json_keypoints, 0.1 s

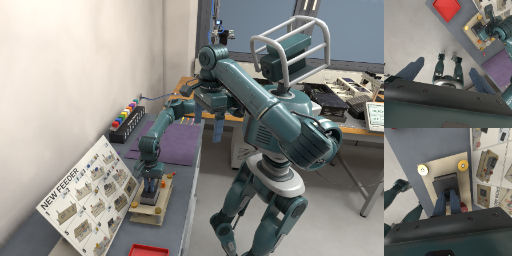R 534 -81 125, 1 1 -100, 85 -53 0, 11. L 402 105 476, 0 0 -100, 0 -100 0, 110. Base. Camera 721 656 824, -39 -79 -48, -91 41 5
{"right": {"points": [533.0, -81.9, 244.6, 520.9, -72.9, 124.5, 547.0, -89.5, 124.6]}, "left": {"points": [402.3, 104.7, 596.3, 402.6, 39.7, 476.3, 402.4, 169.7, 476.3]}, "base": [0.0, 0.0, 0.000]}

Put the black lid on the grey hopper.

{"right": {"points": [533.1, -82.5, 241.1, 524.8, -77.4, 121.0, 542.1, -88.3, 121.1]}, "left": {"points": [403.2, 104.7, 595.9, 403.4, 39.7, 475.9, 403.2, 169.7, 475.9]}, "base": [0.0, 0.1, 0.000]}
